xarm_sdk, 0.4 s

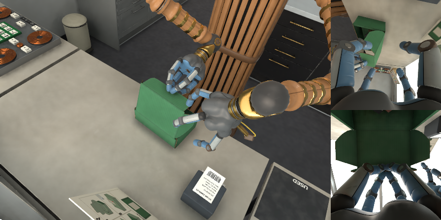R 647 7 217, 95 -5 -30, 25 69 68, 6, tips 0 -12 179, 11 -1 179, -3 14 178, -13 4 179. L 763 163 264, -3 -54 -84, 60 66 -45, 110, tips 0 65 179, 64 0 179, 0 -65 178, -65 0 179. Base. Camera 1215 288 871, -56 -29 -78, -57 82 10
right.set_servo_cartesian([647.3, 6.8, 217.1, 113.5, 41.8, 103.2])
right.set_gripper_position(24)
right.move_thumb(0.0, -11.7, 178.8)
right.move_index(10.6, -1.5, 178.6)
right.move_middle(-3.4, 13.6, 177.9)
right.move_ring(-13.4, 4.1, 178.5)
left.set_servo_cartesian([763.3, 163.2, 264.4, -152.0, 18.1, 146.9])
left.set_gripper_position(480)
left.move_thumb(0.0, 64.6, 179.0)
left.move_index(64.5, -0.1, 178.9)
left.move_middle(-0.1, -65.2, 178.5)
left.move_ring(-64.5, 0.1, 178.8)
base.move(0.0, 0.0, 0.0)

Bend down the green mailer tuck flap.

right.set_servo_cartesian([651.3, 4.9, 203.6, 113.1, 42.8, 102.2])
right.set_gripper_position(0)
right.move_thumb(0.0, 9.8, 164.5)
right.move_index(-19.6, 0.2, 156.2)
right.move_middle(-0.3, -15.9, 157.4)
right.move_ring(18.7, -0.2, 156.0)
left.set_servo_cartesian([764.3, 163.1, 264.1, -152.0, 18.0, 146.9])
left.move_thumb(0.0, 64.5, 179.0)
left.move_index(64.9, -0.2, 178.9)
left.move_middle(-0.6, -65.2, 178.5)
left.move_ring(-65.2, 0.1, 178.8)
base.move(0.1, 0.0, 0.0)
